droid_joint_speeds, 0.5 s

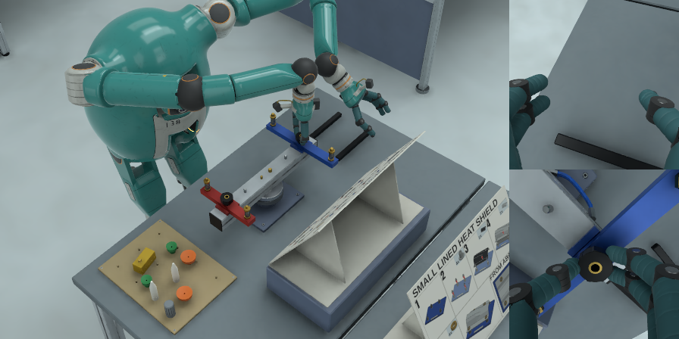R joints 118 2 -81 45 -74 89 103, 465 179 153, 0 0 -100, -81 59 0, 23, tips 0 -21 145, 12 19 146, -12 20 147. L joints 67 93 -69 119 -142 59 -4, 541 429 100, 70 26 -67, 35 -94 -1, 90, tips 0 54 146, 12 -53 147, -12 -53 146. Torso joints 469. Base. Camera 1474 -882 1560, -52 45 -73, 68 74 -3

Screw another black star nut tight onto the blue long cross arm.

[0.02, 0.02, -0.06, 0.03, 0.06, -0.04, 1.10, 0.94, 0.000, 0.000, 0.000, 0.000, 0.000, 0.000, 0.000, 0.000, 0.000, 0.00, 0.00, 0.00, 0.00, 0.00, 0.00, 0.00, 0.29, 0.000, 0.000, 0.000, 0.000, 0.000, 0.000, 0.000, 0.000, 0.000, 0.000, 0.000, 0.000, 0.000]
